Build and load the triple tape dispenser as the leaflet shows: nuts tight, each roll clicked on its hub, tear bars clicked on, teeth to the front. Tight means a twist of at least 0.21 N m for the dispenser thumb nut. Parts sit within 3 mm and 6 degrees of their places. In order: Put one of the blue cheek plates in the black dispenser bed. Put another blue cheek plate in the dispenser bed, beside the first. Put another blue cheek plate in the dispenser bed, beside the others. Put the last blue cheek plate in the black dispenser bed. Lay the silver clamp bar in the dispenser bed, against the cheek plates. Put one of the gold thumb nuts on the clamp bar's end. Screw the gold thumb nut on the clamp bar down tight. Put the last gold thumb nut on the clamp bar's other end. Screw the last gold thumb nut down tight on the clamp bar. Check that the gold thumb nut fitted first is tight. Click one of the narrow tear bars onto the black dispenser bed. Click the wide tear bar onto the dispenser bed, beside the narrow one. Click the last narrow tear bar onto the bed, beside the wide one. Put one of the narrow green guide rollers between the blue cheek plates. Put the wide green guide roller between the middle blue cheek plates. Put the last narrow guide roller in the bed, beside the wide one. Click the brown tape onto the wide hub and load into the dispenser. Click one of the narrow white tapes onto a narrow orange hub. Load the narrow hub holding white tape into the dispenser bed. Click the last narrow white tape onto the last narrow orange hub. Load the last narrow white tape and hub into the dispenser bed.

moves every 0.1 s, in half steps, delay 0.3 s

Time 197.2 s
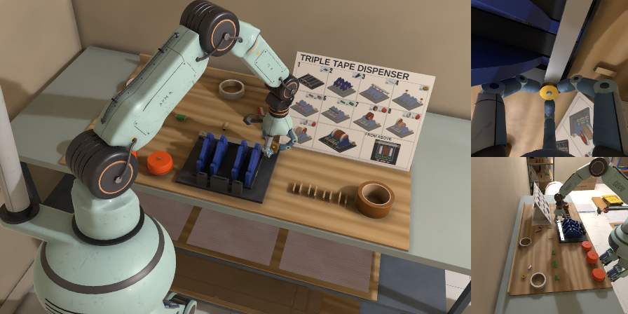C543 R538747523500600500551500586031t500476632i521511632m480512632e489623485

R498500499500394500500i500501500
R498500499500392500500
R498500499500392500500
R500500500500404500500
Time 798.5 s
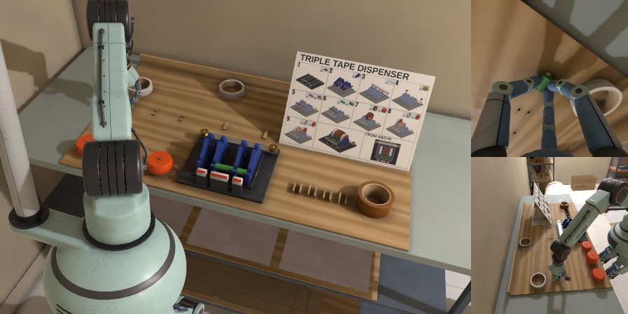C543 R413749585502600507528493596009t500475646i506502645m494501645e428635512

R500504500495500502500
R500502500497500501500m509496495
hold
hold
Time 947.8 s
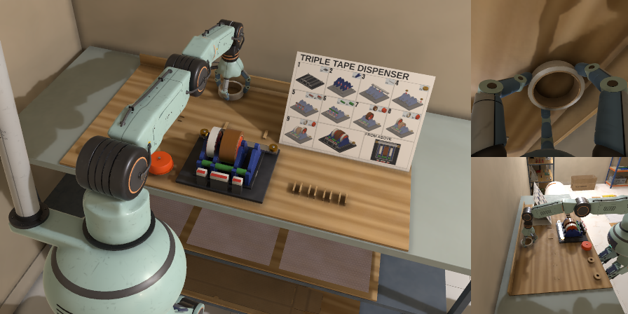C543 R503749604503599510531489594082t500462645i551522647m451519646e472674516

R486466474500508500500m538490492
R478460459500516500500
R470454447500522500500i462488493
R463454443499524502500
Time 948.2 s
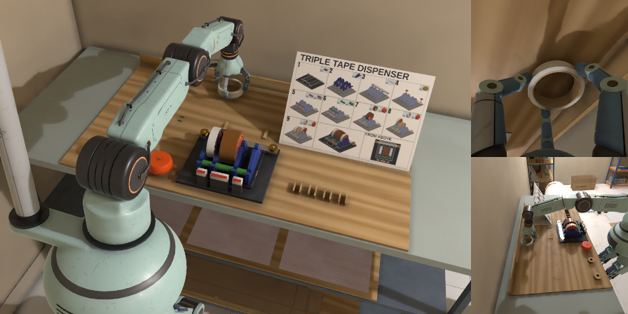C543 R502745603504599510532489594082t500462645i551522647m451519646e472664516

R463460443497524501500
R464468445497524501500
R465476448498528499500
R465482448498530499500
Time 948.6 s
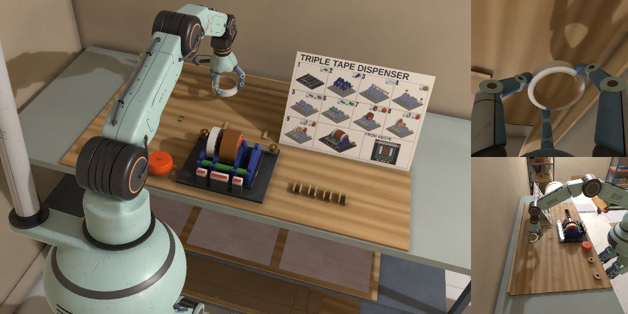C543 R496736593505599510546488588082t500462645i551522647m451519646e468639510

R463488449499532502500
R463492449499532502500
R463492447497532501500
R461492448498534499500m538491491
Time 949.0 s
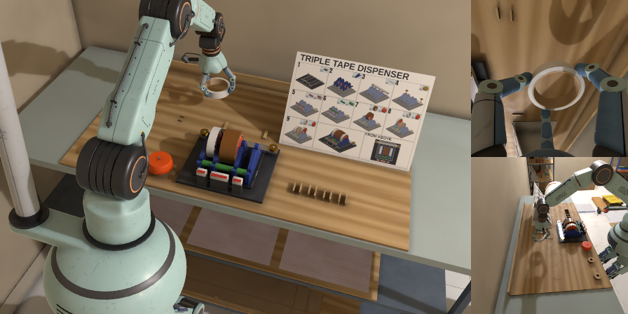C543 R488730581507599509563489577082t500462645i551522647m451519646e463623503

R460492450500534500500
R463494449499532502500
R461496448497532501500i461489493
R463498449498534499500
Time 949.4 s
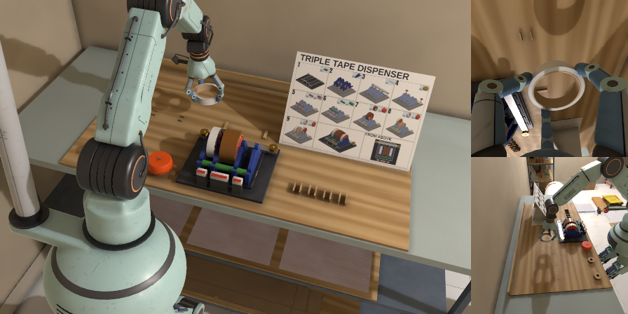C543 R480728569509599507580489559082t500462645i551522647m451519646e458614497

R461496448500534500500
R463494449499532502500
R464494450499532502500
R466496450500534500500
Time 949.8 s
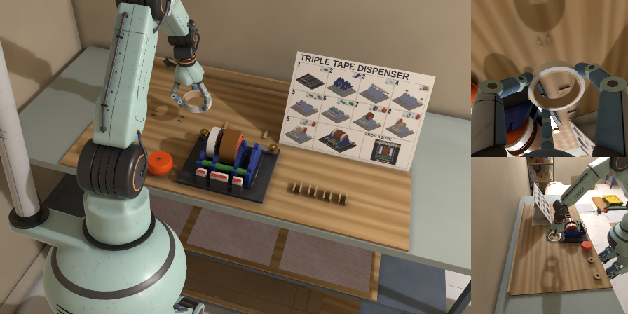C543 R472728558510599504592489536082t500462645i551522647m451520646e454607491

R471498450498534499500
R471502448497532501500
R472504446499534502500
R476502447500534500500
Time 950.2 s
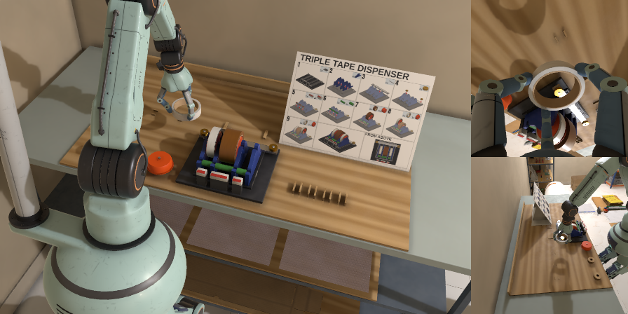C543 R464726547511599502599489512082t500462645i551522647m451520646e450601485

R478502448500532500500m539491491
R480504449499532502500i461490492
R477506445497534501500
R474506440498534499500
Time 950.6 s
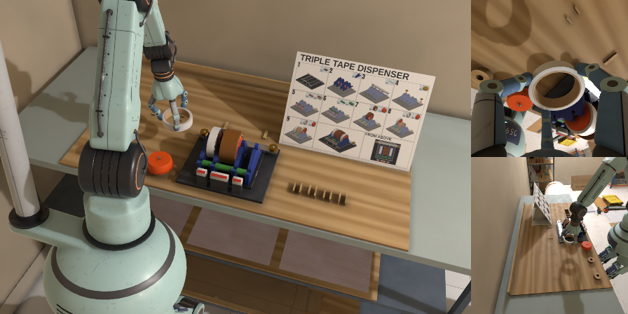C543 R458727535511599500599489486082t500462645i551522647m451520646e448597480

R476506441500532500500
R478508442500532500500i460490492
R480512447499528502500
R484514454499520502500
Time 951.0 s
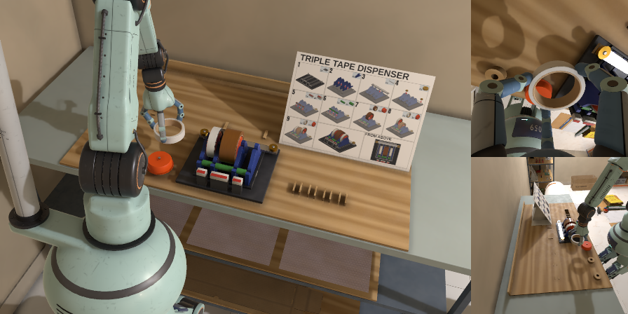C543 R453728523510599497592489462082t500462645i551522646m451520646e446594475

R489512464498514499500t500508498
R493510472498508499500
R496506486
Rm539492491
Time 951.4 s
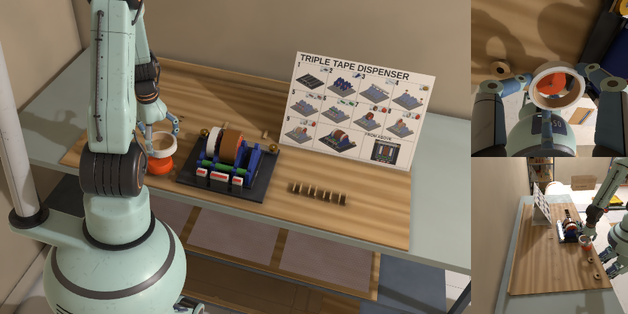C543 R449731511509600495582490444082t500462645i551522647m451520646e444592471

R500500500
hold
hold
hold
hold
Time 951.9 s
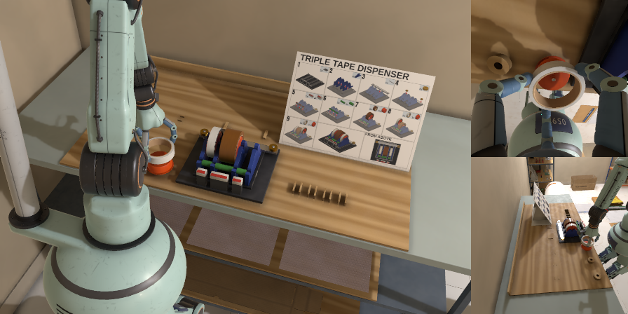C543 R448732507509599494580490441082t500462645i551522647m451520646e444592471

R500502500
R500506500m540492491
R500510500
R500510500502500501500
R500510500t500507498
R500510500
R500512500
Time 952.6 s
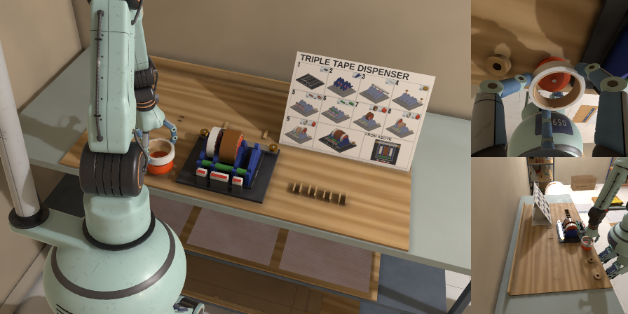C543 R448734507509599494580490441082t500462645i551522646m452520646e444593472

R500510500
R500508500i459491492
R500508500
R500506500
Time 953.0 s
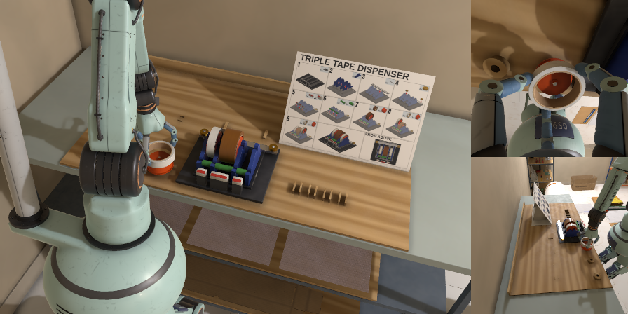C543 R448736507508600495580490441082t500462645i551522646m452520646e444594474

R500506500i460491492
R500506500m539492491
R500506500
R500506500m540492491
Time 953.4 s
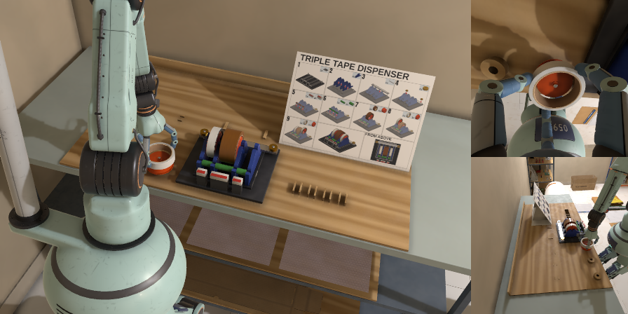C543 R448738507508600495580490441082t500463645i551522647m451520646e444595476

R500508500
R500508500
R500506500
R500506500
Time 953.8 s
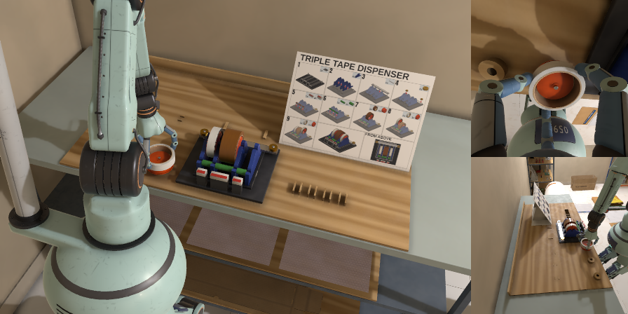C543 R448739507508600495580490441082t500463645i551522647m451520646e444596478

R500506500
R500506500
R500506500t500506498
R500506500
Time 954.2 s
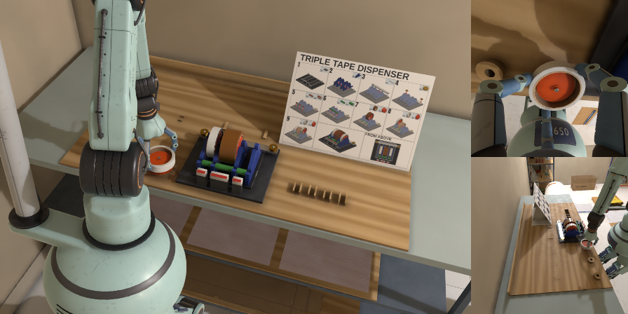C543 R448741507508600495580490441082t500463645i551522647m451520646e444597479

R499506502
R500508500t500506499
R500508500
R500506500
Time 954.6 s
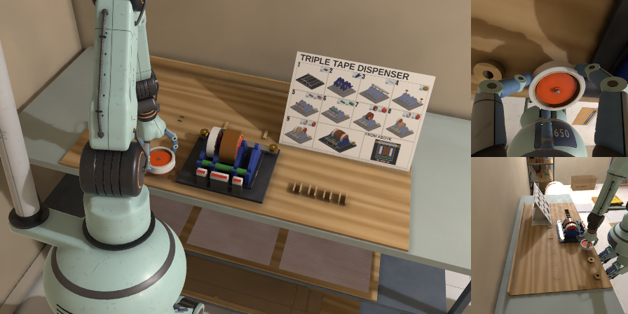C543 R448742507508600495580490441082t500462645i551522647m451520646e444598481

R500506500i459491492m540493491
hold
R500498500
hold
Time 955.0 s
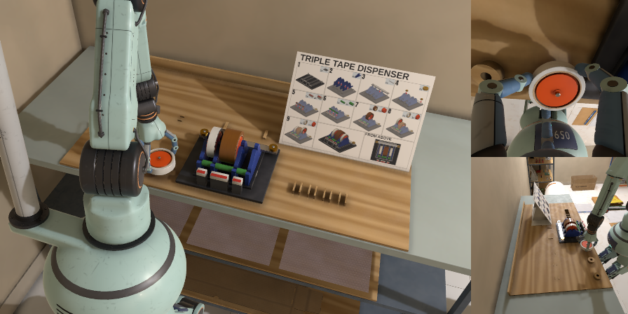C543 R448744507508600495580490441082t500462645i551522646m451520646e444599482

Ri460492492
hold
R500500500
hold
Rt500504499i473491497m527492496
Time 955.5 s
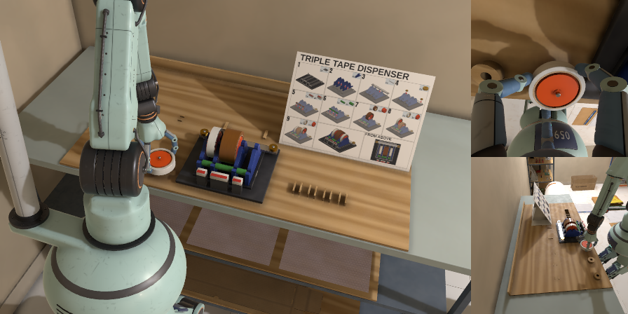C543 R448744507508600495580490441082t500462645i551522647m451520646e444599482

Rt500501500i494499500m506499500
Rt500498500i501501500m499501500
Rt500497500i503502500m497502500
Rt500491500i505504500m495504500
Rt500474501i515513500m485513500
Rt500475501i516516500m485516500
Rt500481501i508510500m493511500
Rt500490500i497502500m501504500
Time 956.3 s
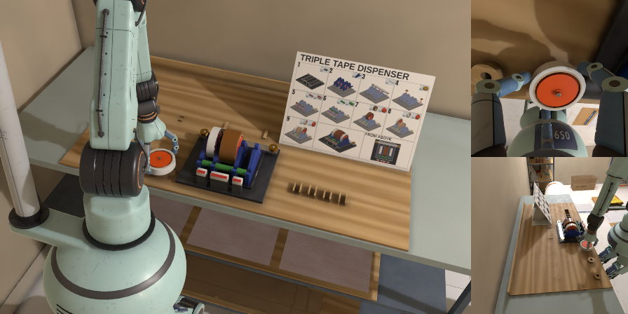C543 R448744507508600495580490441093t500456646i556525647m447522647e444599482

Ri492497500m504500500
hold
hold
R499500502
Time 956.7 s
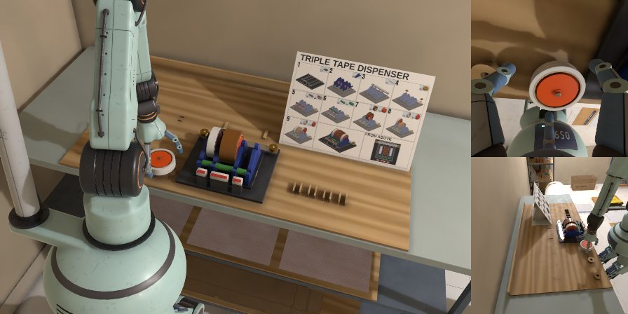C543 R448744507508600495580490441127t500432647i565536647m438535647e444599482

R497502503498502499500
R494504506497502497500
R490506509496502494500
R490506509494500494500
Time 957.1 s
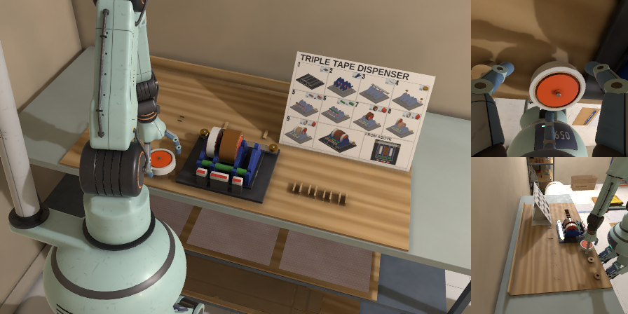C543 R447744507508600495580490441124t500430647i561535647m439535647e444599482

R488504511494500494500
R489506509494502492500
R489506509494502492500
R489504509494502494500
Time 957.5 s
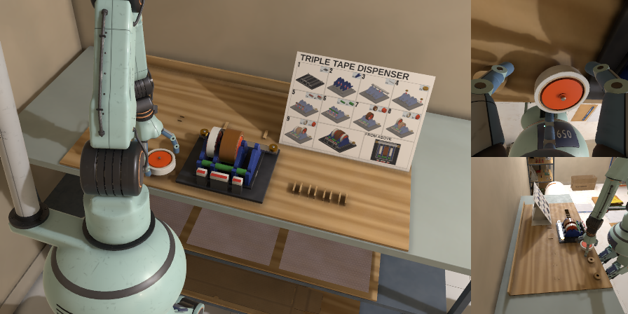C543 R445745509512599491579485441124t500430647i561535647m439535647e442601485

R491504507495500496500
R494504504497500497500
hold
hold
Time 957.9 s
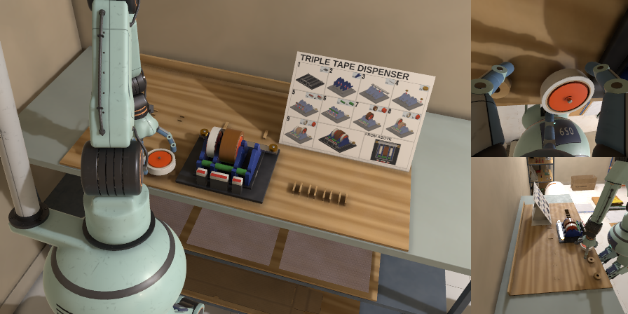C543 R443746511517597486577478441124t500430647i561535647m439535647e439603488

R500500500
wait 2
Rt500504500i496498500m504498500
hold
Ri496498500
Rt500502500i496498500m504498500
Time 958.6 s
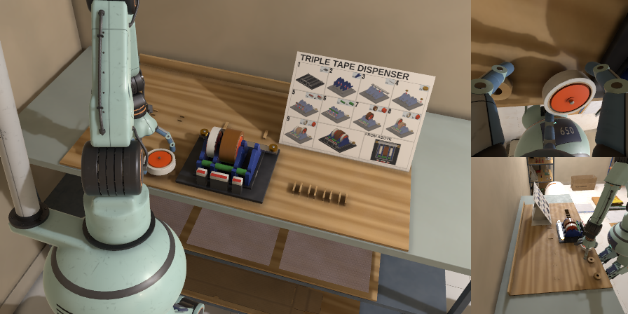C543 R443746511518597485577476441124t500430647i561535647m439535647e438604489

Rt500502500i496498500m504498500
Rt500503500i496498500m504498500
Rt500503500i496498500m504498500
Rt500503500i496498500m504498500
Rt500503500i496498500m504498500
